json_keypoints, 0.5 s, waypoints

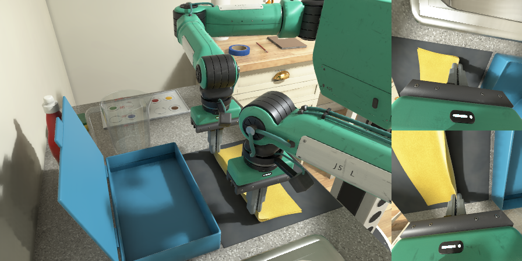R 540 -50 33, -1 -1 -100, 99 -12 0, 2. L 559 153 33, 0 1 -100, 99 -12 0, 2. Base. Camera 825 454 485, -34 -75 -57, -90 43 -2
{"right": {"points": [540.8, -49.1, 152.9, 529.1, -48.8, 33.0, 551.0, -51.4, 32.9]}, "left": {"points": [559.1, 152.4, 153.1, 570.4, 151.9, 33.1, 548.5, 154.5, 33.1]}, "base": [0.0, 0.0, 0.000]}

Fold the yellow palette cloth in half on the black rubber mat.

{"right": {"points": [552.1, -50.8, 144.0, 541.6, -50.7, 24.0, 562.7, -53.2, 24.0]}, "left": {"points": [571.1, 150.6, 144.1, 582.6, 150.6, 24.2, 562.1, 153.0, 24.0]}, "base": [-0.1, 0.1, 0.001]}
